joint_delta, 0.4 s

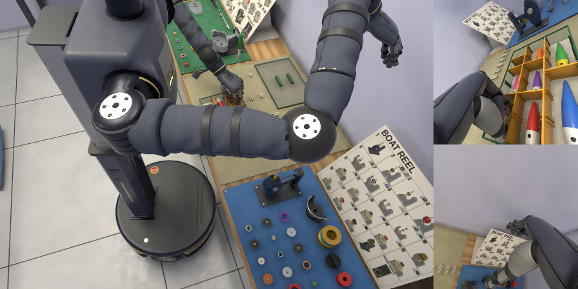R joints 101 15 -73 85 -116 97 -116, 592 -9 1282, 0 0 -100, 100 0 0, 96, tips 15 -12 123, 21 106 124, 4 106 125, -13 107 122, -28 104 102. L joints -21 65 -35 114 -13 -6 52, 327 242 806, 21 -17 -96, -75 61 -27, 0, tips 21 -44 80, 18 -45 124, 6 -43 75, -10 -40 67, -22 -39 60. Torso joints 795. Base. Camera 229 -564 1764, 2 53 -85, 100 0 3

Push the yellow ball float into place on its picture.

R500500500499500500500500t500500500 L501500499499500500500500t500499500i499496501m500500500r500500500l500500500 B500500500
